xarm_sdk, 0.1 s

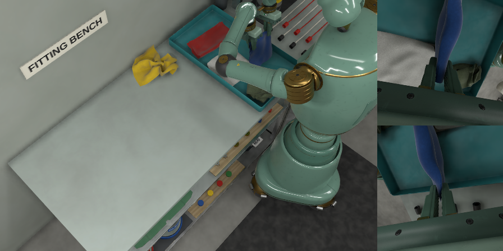R 473 -121 895, -25 13 -96, 97 -3 -25, 8. L 474 -3 893, -26 -10 -96, -97 3 26, 15. Base. Camera -157 1113 2330, 33 -36 -87, -73 -69 1
right.set_servo_cartesian([473.3, -121.4, 894.5, -165.3, -6.6, 86.6])
right.set_gripper_position(58)
left.set_servo_cartesian([473.9, -3.3, 893.3, 165.0, -5.8, -90.3])
left.set_gripper_position(113)
base.move(0.0, 0.0, 0.0)

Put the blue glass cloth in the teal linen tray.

right.set_servo_cartesian([483.6, -122.2, 889.0, -165.8, -6.9, 86.7])
right.set_gripper_position(53)
left.set_servo_cartesian([483.8, -2.6, 888.4, 165.4, -5.8, -90.1])
left.set_gripper_position(90)
base.move(-0.1, 0.0, 0.0)
